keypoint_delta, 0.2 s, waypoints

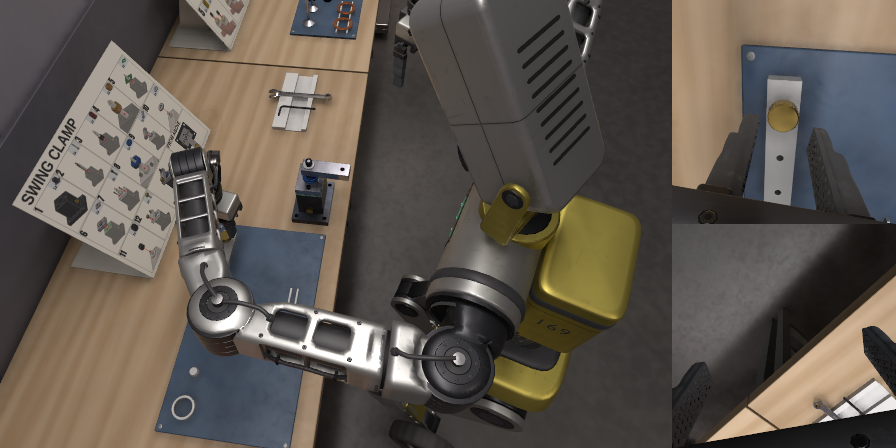R 150 664 765, 0 100 0, -65 0 -76, 110. L -259 825 470, 0 100 0, 95 0 -30, 37. Base. Camera 898, -2 87 50, 100 2 0

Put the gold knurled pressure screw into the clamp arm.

L500518502499500500499500500 B500500500
